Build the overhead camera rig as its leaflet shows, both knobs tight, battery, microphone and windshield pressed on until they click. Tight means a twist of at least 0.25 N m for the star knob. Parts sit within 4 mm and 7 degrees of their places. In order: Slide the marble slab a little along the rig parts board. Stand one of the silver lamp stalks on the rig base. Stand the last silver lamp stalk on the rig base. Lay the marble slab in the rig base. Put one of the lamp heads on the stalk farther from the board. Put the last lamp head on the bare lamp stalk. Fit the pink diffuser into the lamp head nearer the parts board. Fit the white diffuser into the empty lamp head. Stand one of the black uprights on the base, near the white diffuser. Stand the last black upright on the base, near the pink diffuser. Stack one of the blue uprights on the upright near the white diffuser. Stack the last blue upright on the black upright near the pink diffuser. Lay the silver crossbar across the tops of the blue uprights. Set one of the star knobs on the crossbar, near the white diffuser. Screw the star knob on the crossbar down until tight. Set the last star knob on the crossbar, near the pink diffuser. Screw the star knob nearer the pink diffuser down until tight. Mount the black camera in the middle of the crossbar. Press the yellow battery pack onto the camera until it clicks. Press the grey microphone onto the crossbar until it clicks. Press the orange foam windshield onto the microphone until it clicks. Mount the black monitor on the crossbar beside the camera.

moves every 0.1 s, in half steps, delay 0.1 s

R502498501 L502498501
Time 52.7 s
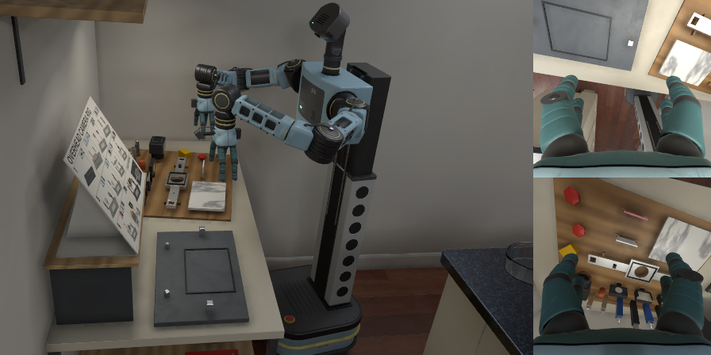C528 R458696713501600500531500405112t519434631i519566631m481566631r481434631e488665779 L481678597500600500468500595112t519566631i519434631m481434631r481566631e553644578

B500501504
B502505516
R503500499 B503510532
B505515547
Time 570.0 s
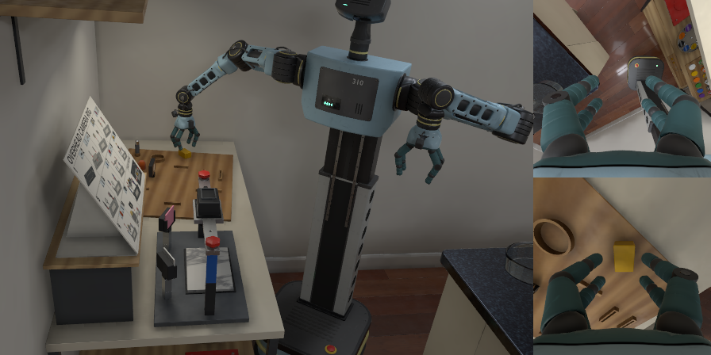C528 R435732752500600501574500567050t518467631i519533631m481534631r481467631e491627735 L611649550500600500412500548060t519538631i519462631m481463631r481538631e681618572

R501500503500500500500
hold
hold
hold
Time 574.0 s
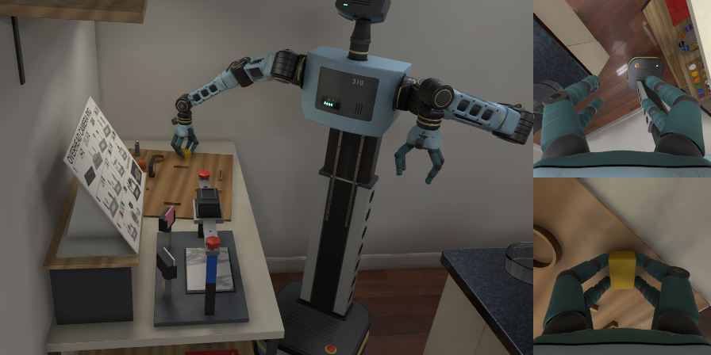C528 R435740752500600501575499567027t518479630i519522631m481522630r481479630e495642733 L611649550500600500412500548060t519538631i519462631m481463631r481538631e681618572

R504476498
R504478498
R502484497
hold
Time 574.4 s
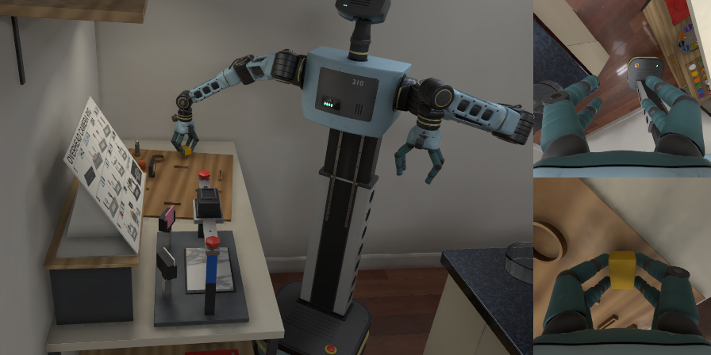C528 R435737752500600501575499567027t518479630i519522631m481522630r481479630e497640735 L611649550500600500412500548060t519538631i519462631m481463631r481538631e680618572

R503496499
hold
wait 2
R502486494
R503474485499500497500
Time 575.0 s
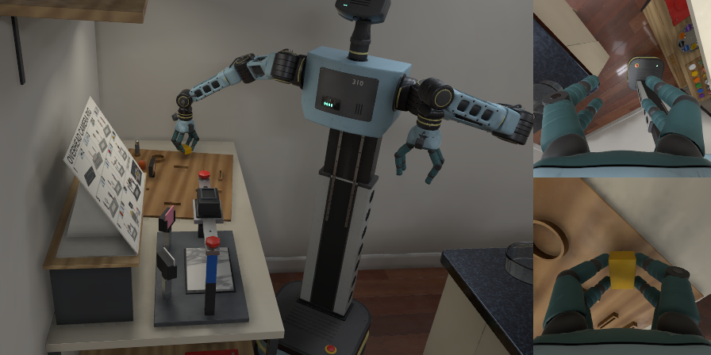C528 R435736752500600501575499567027t518479630i519522631m481522630r481479630e498639736 L611649550500600500412500548060t519538631i519462631m481463631r481538631e680618572

R501460472499500494500
R502452463498500492500
R502448449500502493500
R505448434499504494500
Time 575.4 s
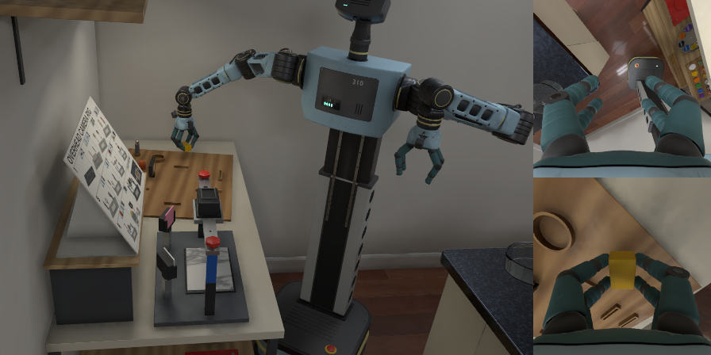C528 R435730748502600501575498567027t518479630i519522631m481522630r481479630e498634737 L611649550500600500412500548060t519538631i519462631m481463631r481538631e680618572

R506446413499506497500e511460512
R508442400498508499500
R510440390498510499500
R511438388498510499500e504468505
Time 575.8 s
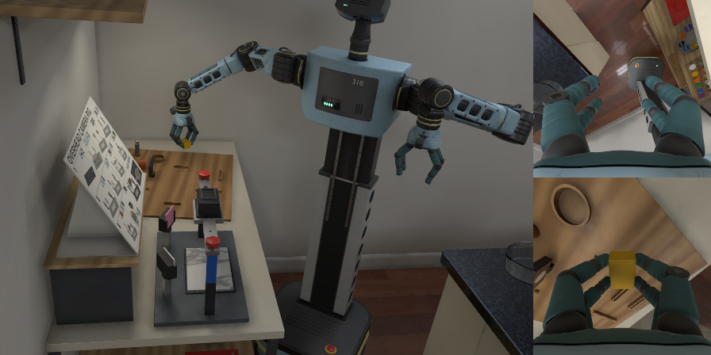C528 R436721735504600501577496564027t518479630i519522631m481522630r481479630e499627739 L611649550500600500412500548060t519538631i519462631m481463631r481538631e680618572

R511438385498510499500t500528487i500455470
R511438385498508499500
R511438385498508499500e489484495
R512440383498508499500
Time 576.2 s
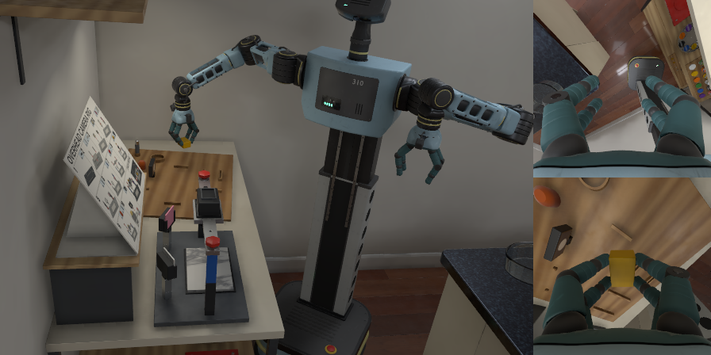C528 R438711716504600501580496560027t518479630i519522631m481522630r481479630e500621740 L611649550500600500412500548060t519538631i519462631m481463631r481538631e680618572

R513442382498510499500
R515444381498510499500e471496486
R520444382498510499500
R522446383498512499500
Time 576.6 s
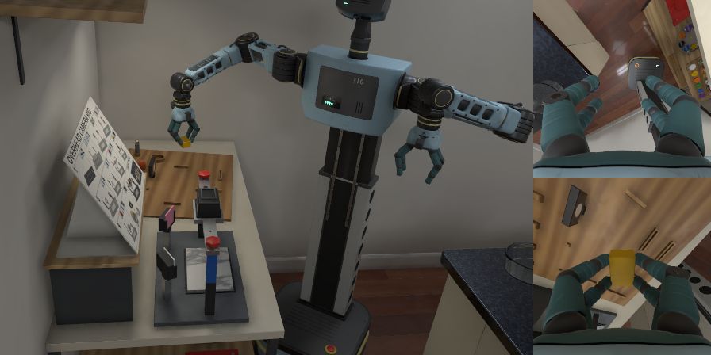C528 R440701696504600500583496555027t518479630i519522631m481522630r481479630e496619738 L611649550500600500412500548060t519538631i519462631m481463631r481538631e681617572

R526448383500512500500e459504475
R529450385500512500500
R530450384498510499500
R530450384498510499500
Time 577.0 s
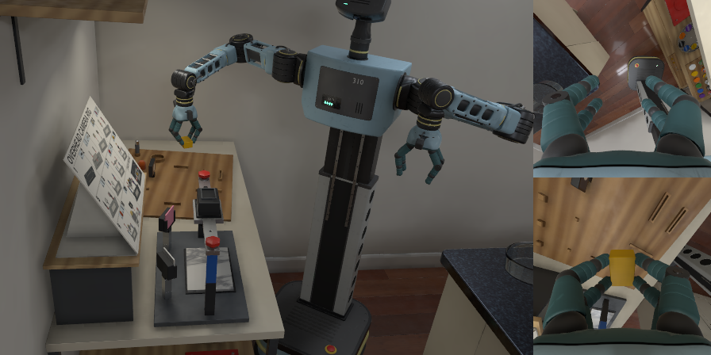C528 R445693676504600500587496550027t518479630i519522631m481522630r481479630e489620734 L611649550500600500412500548060t519538631i519462631m481463631r481538631e681618572

R532452385498512499500
R532454385498512499500
R531454387498512499500
R532452385498512499500
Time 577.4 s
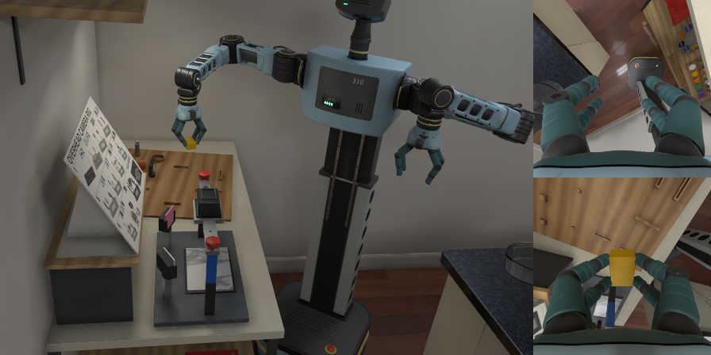C528 R450684656504600500590496544027t518479630i519522631m481522630r481479630e479619726 L611649550500600500412500548060t519538631i519462631m481463631r481538631e681618572

R532450385500512500500
R533450383499512502500
R533452383497510501500
R533456383498510499500
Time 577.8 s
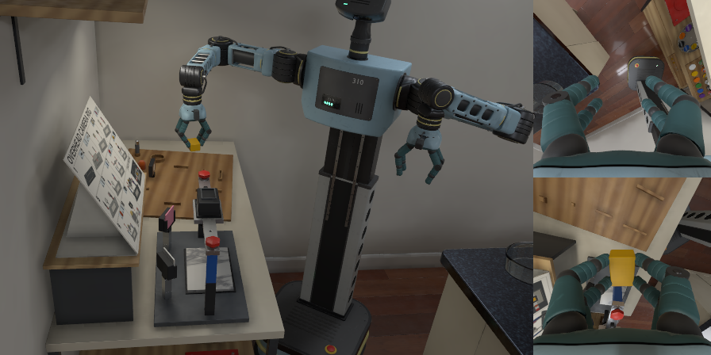C528 R455676637504600500593496537026t518479630i519522631m481522630r481479630e469619712 L611649550500600500412500548060t519538631i519462631m481463631r481538631e681618572

R530462384498510499500
R530468384500512500500
R528476387497512501500
R527480389497512501500e484486389
